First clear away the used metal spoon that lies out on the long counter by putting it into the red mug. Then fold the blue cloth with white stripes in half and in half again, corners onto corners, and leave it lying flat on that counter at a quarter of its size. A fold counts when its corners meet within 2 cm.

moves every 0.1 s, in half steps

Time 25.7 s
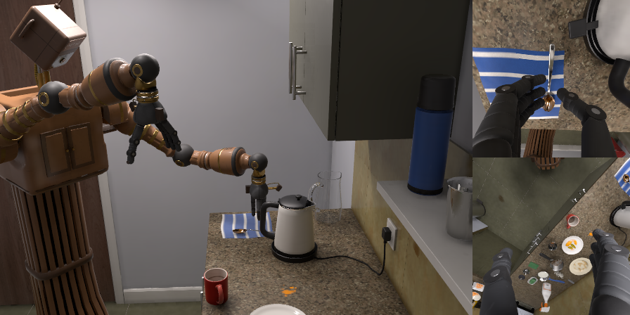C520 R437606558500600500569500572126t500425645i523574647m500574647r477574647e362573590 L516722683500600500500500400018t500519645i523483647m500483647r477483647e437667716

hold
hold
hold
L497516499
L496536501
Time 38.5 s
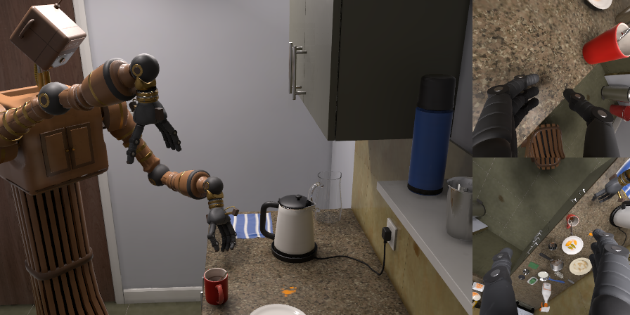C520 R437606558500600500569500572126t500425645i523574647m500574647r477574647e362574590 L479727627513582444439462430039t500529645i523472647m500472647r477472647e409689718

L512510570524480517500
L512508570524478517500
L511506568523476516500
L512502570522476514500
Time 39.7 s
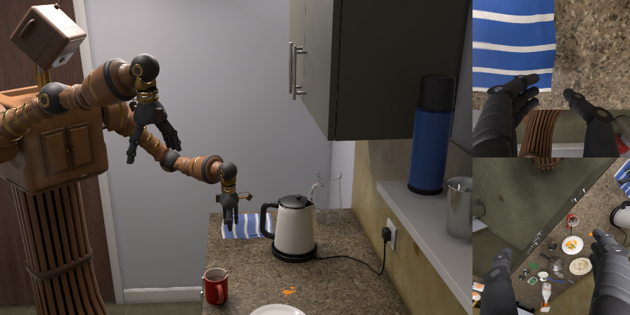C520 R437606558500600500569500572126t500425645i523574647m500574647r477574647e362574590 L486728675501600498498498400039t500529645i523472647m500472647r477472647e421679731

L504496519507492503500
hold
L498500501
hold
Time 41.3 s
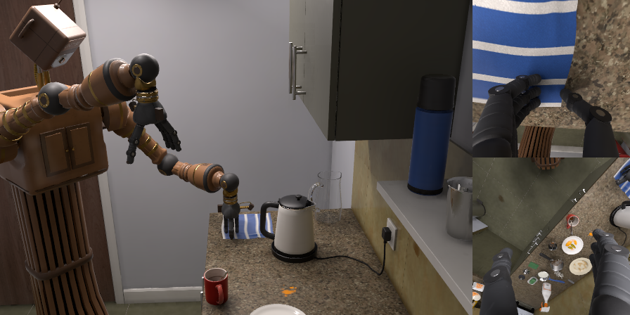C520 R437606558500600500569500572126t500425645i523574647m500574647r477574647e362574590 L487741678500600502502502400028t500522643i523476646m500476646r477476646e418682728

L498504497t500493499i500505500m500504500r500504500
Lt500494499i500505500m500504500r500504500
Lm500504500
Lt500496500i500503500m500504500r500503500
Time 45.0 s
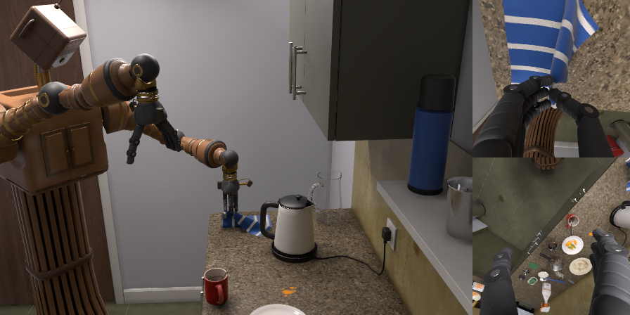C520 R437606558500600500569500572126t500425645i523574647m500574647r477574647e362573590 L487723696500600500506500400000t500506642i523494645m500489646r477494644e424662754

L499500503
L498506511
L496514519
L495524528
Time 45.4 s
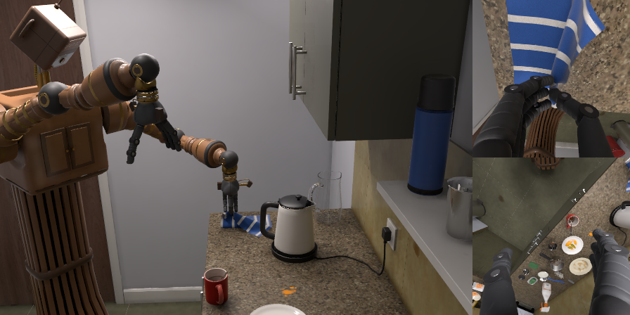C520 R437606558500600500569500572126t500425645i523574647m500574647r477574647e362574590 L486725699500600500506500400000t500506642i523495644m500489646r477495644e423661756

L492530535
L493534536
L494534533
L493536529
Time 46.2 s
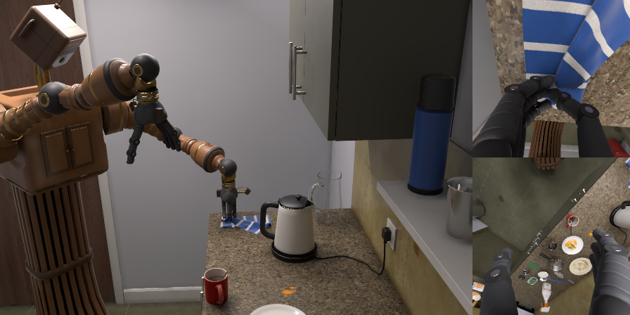C520 R437606558500600500569500572126t500425645i523574647m500574647r477574647e362574590 L484739710500600500506500400000t500506642i523495644m500489646r477495644e419659761

hold
hold
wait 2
L500500507
L499502513
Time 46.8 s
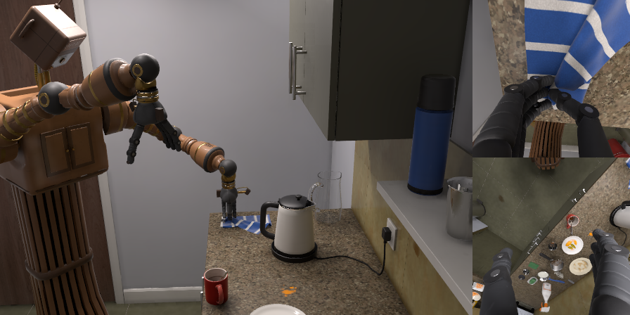C520 R437606558500600500569500572126t500425645i523574647m500574647r477574647e362574590 L484739711500600500506500400000t500506642i523495644m500489646r477495644e419659762

L500502510
hold
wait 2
Lt500497499i500499501m500505499r500499501
Lt500505501i500493502m500499500r500493502
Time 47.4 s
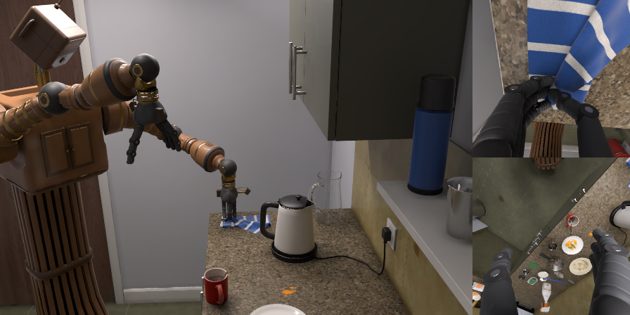C520 R437606558500600500569500572126t500425645i523574647m500574647r477574647e362574590 L484739712500600500506500400000t500506643i523494645m500489646r477494645e419658762

Lt500514502i500486502m500493500r500487502
Lt500516502i500485501m500490500r500486501
hold
Li500495500
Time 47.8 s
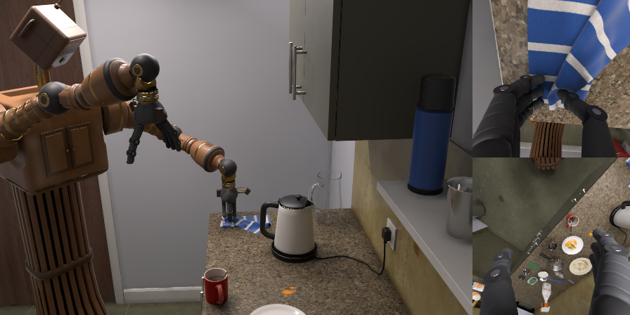C520 R437606558500600500569500572126t500425645i523574647m500574647r477574647e362574590 L484739712500600500506500400023t500520645i523480646m500480646r477480646e419658762

hold
Lt500502500
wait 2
L497492499
L497476499
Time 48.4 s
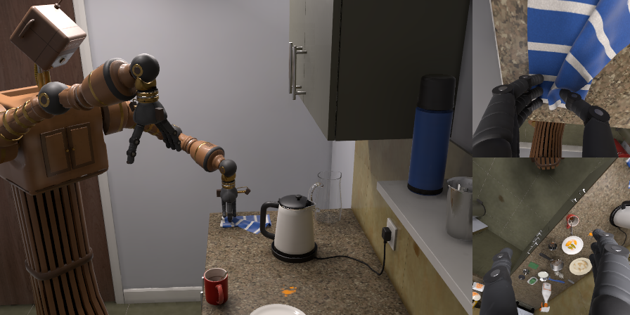C520 R437606558500600500569500572126t500425645i523574647m500574647r477574647e362574590 L484739712500600500506500400026t500523645i523479646m500479646r477479646e419658763

L505460497500504500500t500507500i500493500m500493500r500493500
L515446490500510500500
L528452478500518500500
L542474469500526500500
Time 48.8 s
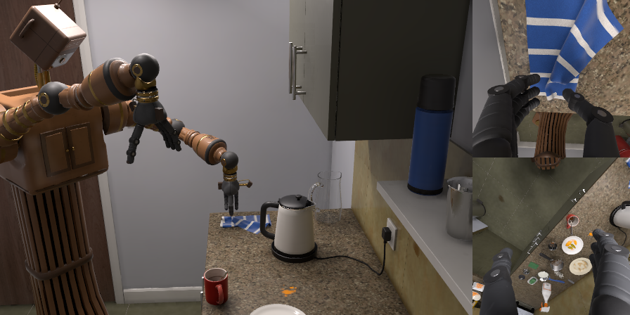C520 R437606558500600500569500572126t500425645i523574647m500574647r477574647e362573590 L487730710500600500500500400037t500528645i523473647m500473647r477474646e423653763

L549492461500532500500
L551498458502534499500
L551500458502534499500
L549498459502534499500
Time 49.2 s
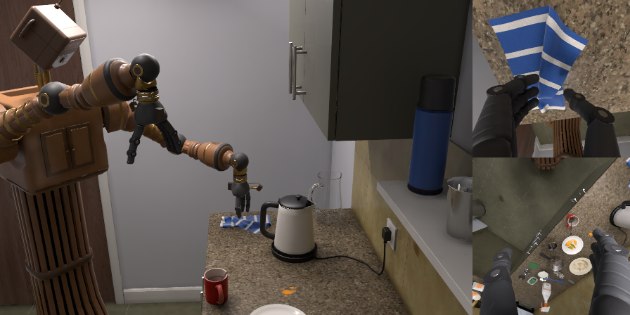C520 R438606558500600500569500572126t500425645i523574647m500574647r477574647e362574590 L499728700500600501473500404040t500530645i523472647m500472647r477472646e426666746

L549498459502534499500
L550498460501534497500
L544498465501530497500
L534498472502524499500
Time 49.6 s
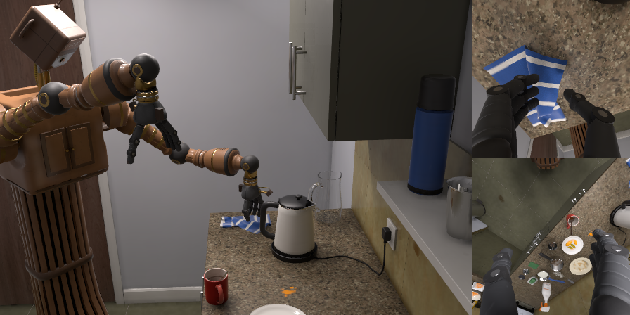C520 R437606558500600500569500572126t500425645i523574647m500574647r477574647e362574590 L509728692500600501450501413040t500530645i523472647m500472647r477472646e432669729

L520500484502516499500
L508500494
L500498500
hold
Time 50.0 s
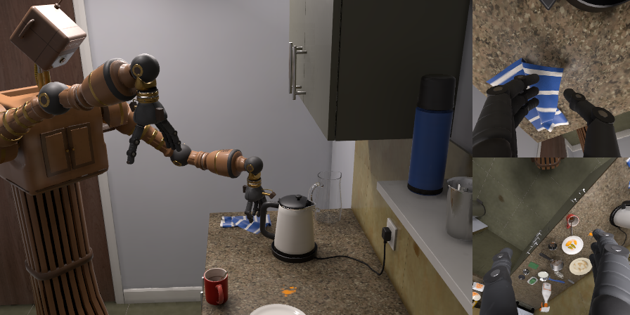C520 R437606558500600500569500572126t500425645i523574647m500574647r477574647e362574590 L512728689501600501444502417040t500530645i523472647m500472647r477472646e433669724

hold
hold
L501532497503506505500
L501562494508512509500
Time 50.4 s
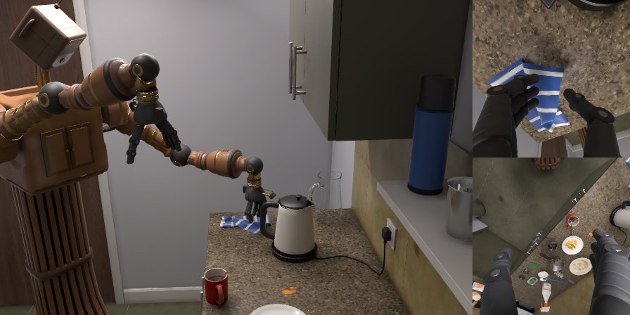C520 R437606558500600500569500572126t500425645i523574647m500574647r477574647e362574590 L512731689500600503443502418040t500530645i523472647m500472647r477472646e434670722

L499564491506510505500
L499548496503504501500t500497500i500503500m500503500r500503500
L498526501i500502500m500502500r500501500
L499508503t500497500i500503500m500503500r500502500
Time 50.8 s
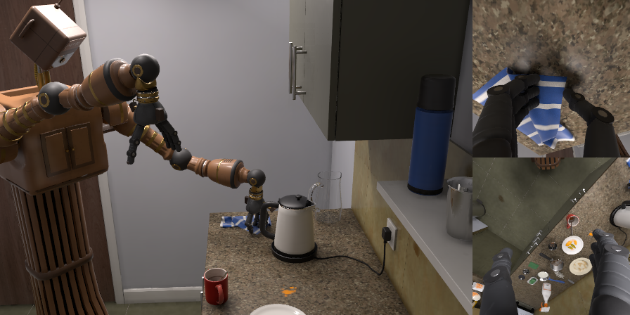C520 R437606558500600500569500572126t500425645i523574647m500574647r477574647e362573590 L512741688497600506439503421037t500528645i523473646m500474647r477474646e434671715

L499506506t500499500i500499500m500501500r500499500
L501506504501500502500t500496499i500501500m500502500r500502500
L502506506t500492498i500503499m500503499r500504499
L502506506t500493498i500503500
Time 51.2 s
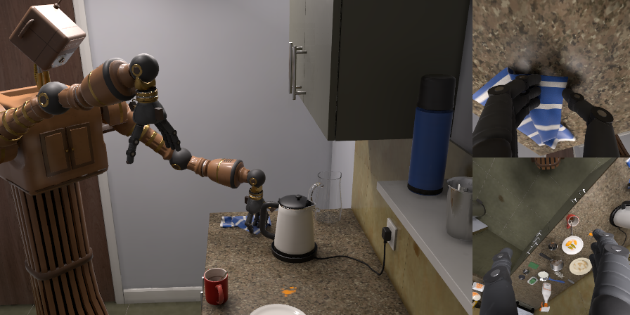C520 R437606558500600500569500572126t500425645i523574647m500574647r477574647e362573590 L512741689497600506439503421032t500526644i523476645m500476646r477475646e434670714

L502506506t500491498i500504500m500504499r500504499
Lt500492498i500504500m500504499r500504499
L499504503m500504500r500504500
L499504503t500495499i500503500m500504500r500504500
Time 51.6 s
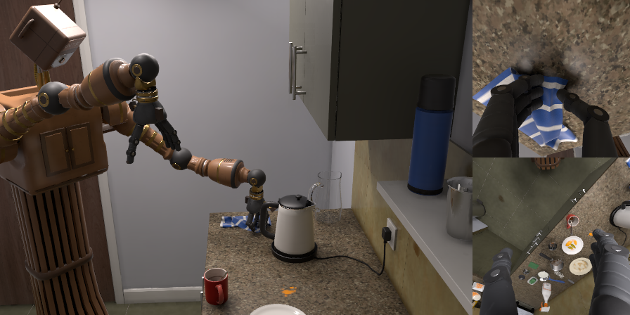C520 R437606558500600500569500572126t500425645i523574647m500574647r477574647e362574590 L513741690497600506439503421021t500518642i523480645m500479645r477479645e434670714

L499504503r500503500
L499504503t500496500i500503501m500503500r500503500
L501504504i500503501m500503500r500503500
Lt500497500i500503501m500503500r500503500
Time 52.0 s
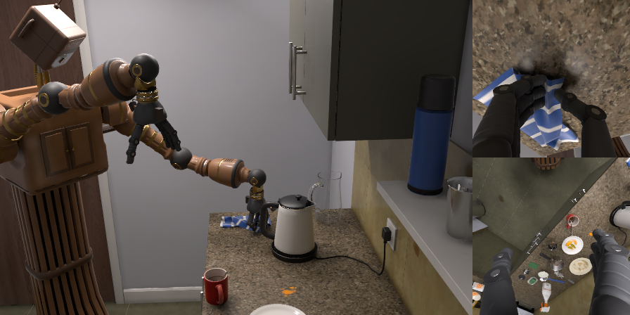C520 R437606558500600500569500572126t500425645i523574647m500574647r477574647e362574590 L513741690498600506439503421012t500513642i523484645m500484645r477484645e435670715

Lt500497500i500503501m500503500r500503500
Lt500497500m500503500r500503500
Lt500497499i500502500m500503499
Lt500497499i500502500m500503499r500503499
Li500502500
Lt500498500m500502500r500502500
Lt500498500i500501501
Li500501501m500502500r500502500
L498502501t500498500i500501501
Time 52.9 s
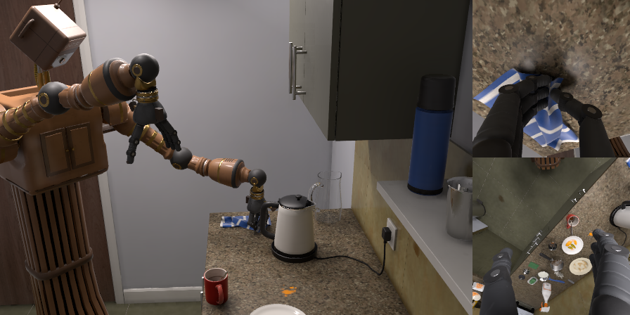C520 R437606558500600500569500572126t500425645i523574647m500574647r477574647e362574590 L513741690497600506439503421001t500508641i523490644m500489645r477489645e435670715

L499496503500496500500i500501501m500502500r500502500
L503488505500488500500t500498500
L507474510498478501500t500497499i500501500m500503499r500502500
L510462515497470499500i500502500m500504499
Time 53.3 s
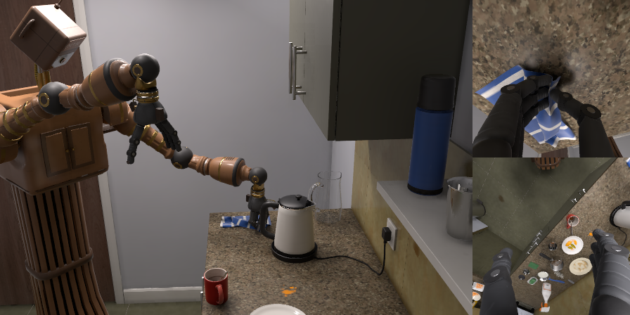C520 R438606558500600500569500572126t500425645i523574647m500574647r477574647e362574590 L514738691497600505446503416000t500507642i523491645m500489645r477491645e436669716

L514462520498466497500r500502500
L514466524498464497500t500496499
L515472529498464497500i500501500
L516478530499466498500r500501500
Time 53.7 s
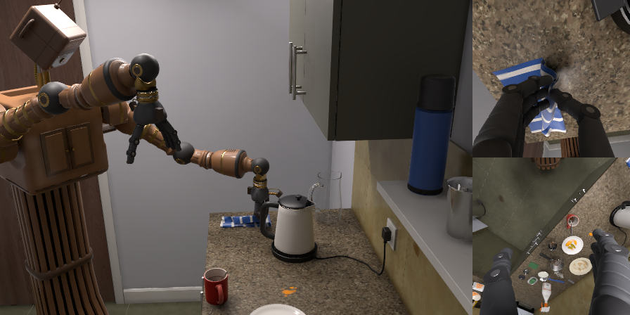C520 R437606558500600500569500572126t500425645i523574647m500574647r477574647e362573590 L518731696498600503471502404000t500507642i523492645m500489646r477493645e437666721

L516486533499466498500i500501500m500505499r500501500
L514496534496466498500i500501500
L512508538498468497500t500496499m500506499r500501500
L509518538499472498500i500501500r500501500
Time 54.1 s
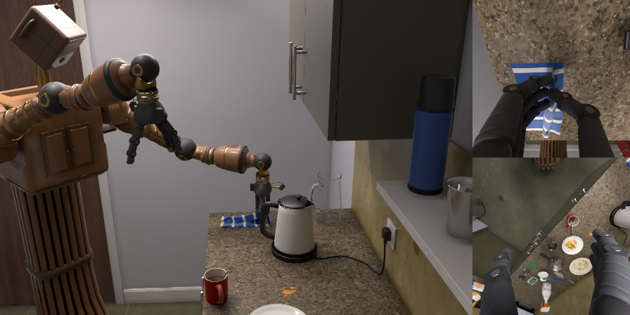C520 R437606558500600500569500572126t500425645i523574647m500574647r477574647e362573590 L521730704499600501496501400000t500507642i523493645m500489646r477494645e439663724

L508528533499480498500t500495498i500501500m500506498
L507532527499490498500t500494498i500502500r500502500
L504528519m500507498
L502522513
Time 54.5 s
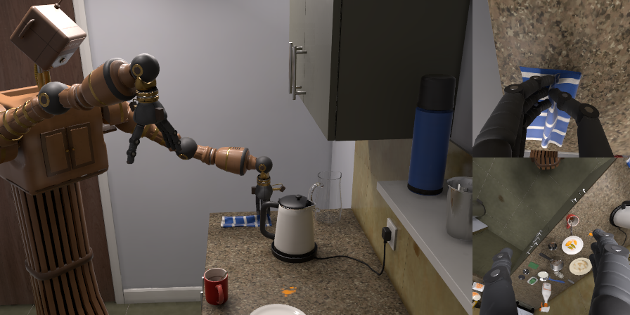C520 R438606558500600500569500572126t500425645i523574647m500574647r477574647e362573590 L523737710499600500506500400000t500506643i523495645m500489647r477495645e440662723

L500512510t500494497
Li500501499m500508497r500501499
hold
Li500501500r500501500
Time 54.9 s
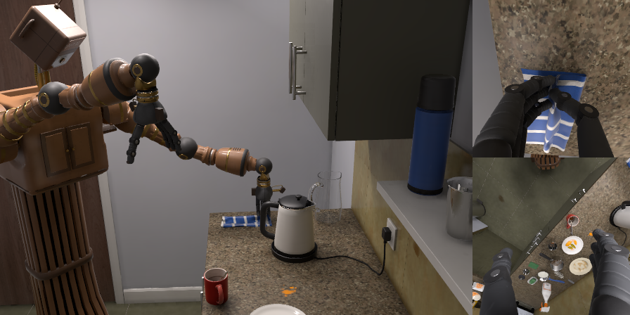C520 R437606558500600500569500572126t500425645i523574647m500574647r477574647e362574590 L523738711500600500506500400000t500506643i523496645m500489647r477497645e440662723

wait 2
L501500504500498500500
L500502510t500493497
L500502514
L499502516
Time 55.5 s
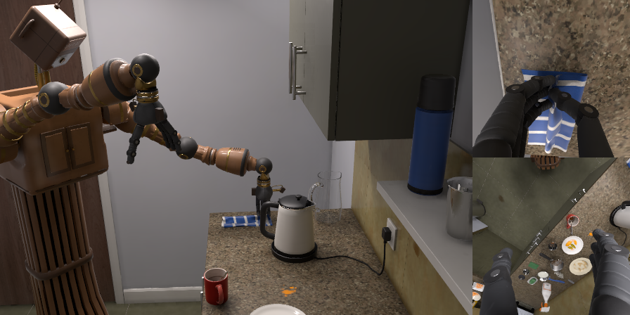C520 R437606558500600500569500572126t500425645i523574647m500574647r477574647e362574590 L523739713500600500506500400000t500506643i523496645m500489647r477497645e440661724

L500500510
Lm500509497
L500500500
Li500501500
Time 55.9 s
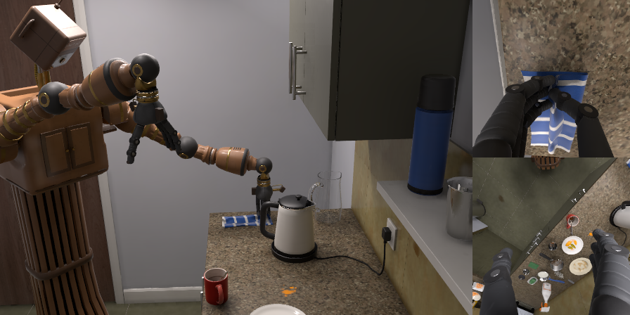C520 R437606558500600500569500572126t500425645i523574647m500574647r477574647e362574590 L523739715500600500506500400000t500506643i523496645m500489647r477497645e440661724

hold
Lt500497498i500498500m500506498r500498500
Lt500506500i500490501m500498499r500491501
Lt500515502i500484502m500491500r500484502
Lt500516502i500485502m500489500r500484502
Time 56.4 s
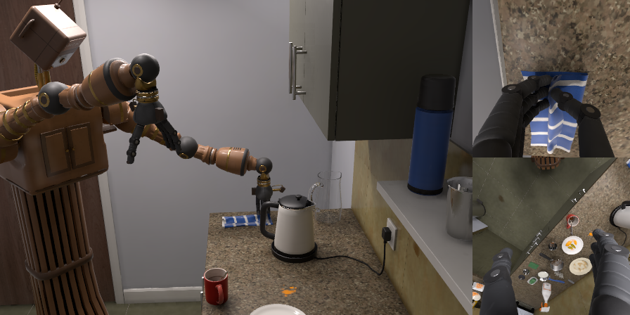C520 R437606558500600500569500572126t500425645i523574647m500574647r477574647e362574590 L523739714500600500506500400006t500511643i523489646m500487647r477489646e440661724

Li500490501
Lr500495500
Lm500499500
hold
hold
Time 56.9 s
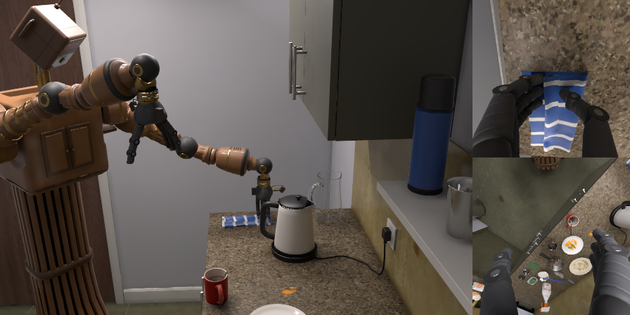C520 R437606558500600500569500572126t500425645i523574647m500574647r477574647e362574590 L523739714500600500506500400026t500523645i523479647m500479647r477479646e440661724

L498498501
L498488501
L500474500t500501500i500499500m500499500r500499500
L496458498504500499500t500510500i500490500m500490500r500490500
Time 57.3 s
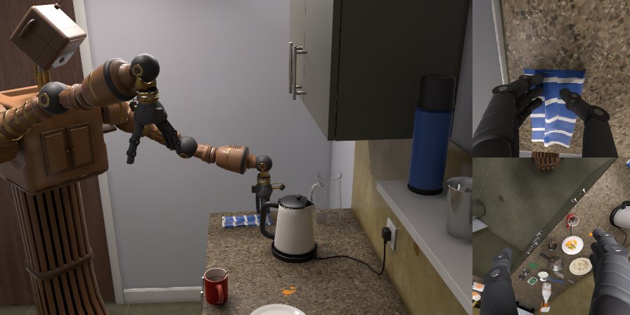C520 R438606558500600500569500572126t500425645i523574647m500574647r477574647e362574590 L523737714500600500506500400026t500523645i523479647m500479647r477479646e439661726

L489444495511498502500
L483456493519496504500
L478478486527496503500
L477496484527496503500
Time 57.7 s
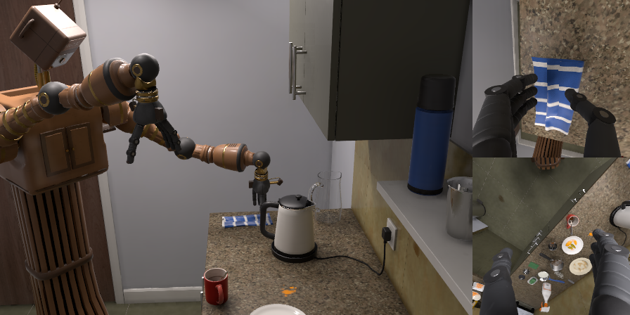C520 R437606558500600500569500572126t500425645i523574647m500574647r477574647e362574590 L519728713498599516509516402045t500532645i523469647m500469647r477469646e438663727

L485498489521496502500
L491500494513496501500
hold
hold
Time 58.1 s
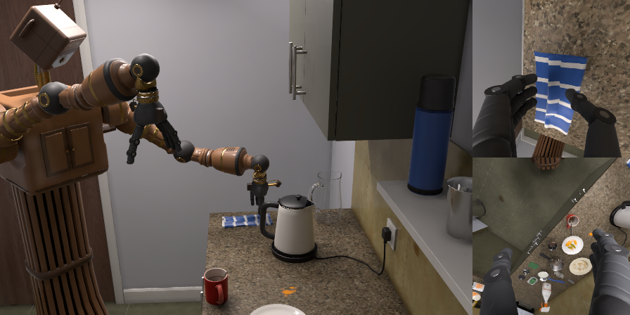C520 R438606558500600500569500572126t500425645i523574647m500574647r477574647e362574590 L517728712497597524511524404046t500533645i523469647m500469647r477469646e437665724

hold
L502518513
L504538527
L502542520
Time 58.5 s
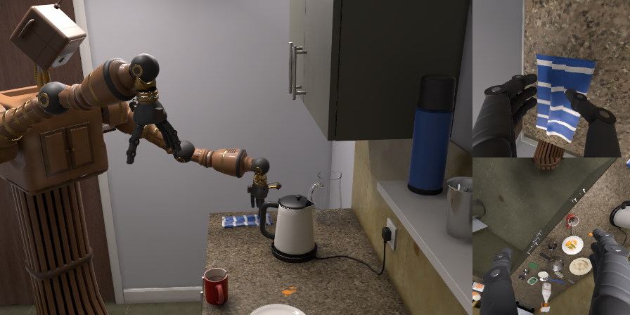C520 R437606558500600500569500572126t500425645i523574647m500574647r477574647e362574590 L518733715497597524511524404046t500533645i523469647m500469647r477469646e437665723

L501534509
L497520507
L496506512
L496500522
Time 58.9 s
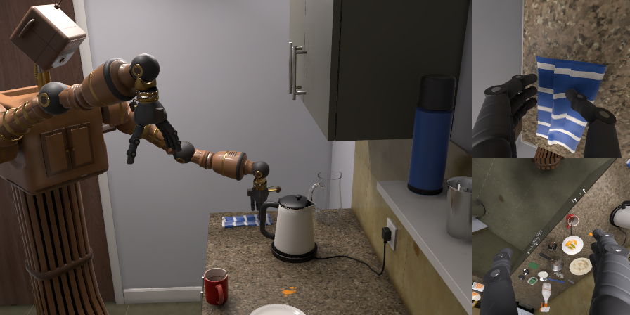C520 R437606558500600500569500572126t500425645i523574647m500574647r477574647e362574590 L517737717497597524511524404046t500533645i523469647m500469647r477469646e437666723

L498498528
L497498531
L496498532
L494500531
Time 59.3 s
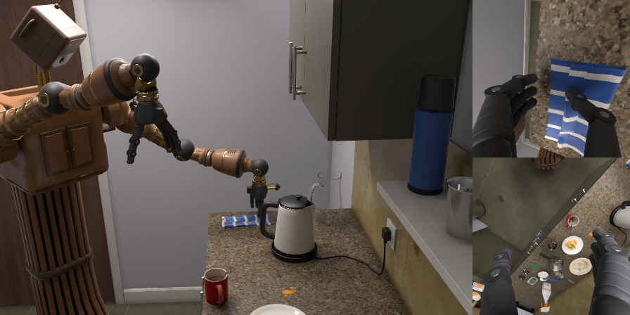C520 R438606558500600500569500572126t500425645i523574647m500574647r477574647e362574590 L517737724497597524511524404046t500533645i523469647m500469647r477469646e436665728

L494500531
L496498529
L496498529
L497498524
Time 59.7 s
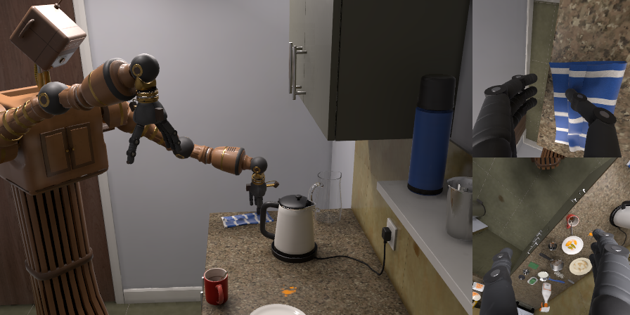C520 R437606558500600500569500572126t500425645i523574647m500574647r477574647e362574590 L516737731497597524511524404046t500533645i523469647m500469647r477469646e435664732

L497496517
L498470504
L496446488
L493450459
